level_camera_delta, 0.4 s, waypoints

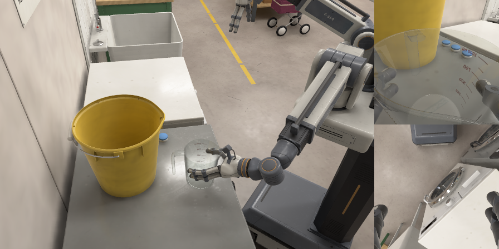R 246 523 1326, 0 100 0, -58 0 -82, 126, tips 0 -75 146, 12 74 147, -12 74 147. L 56 762 712, -81 35 47, 50 1 87, 104, tips 0 61 146, 12 -60 147, -12 -59 147. Camera 867, 1 64 77, 100 -1 0

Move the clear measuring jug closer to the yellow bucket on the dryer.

R500500500 L500513500500500500485t500462498i500532500m500532500
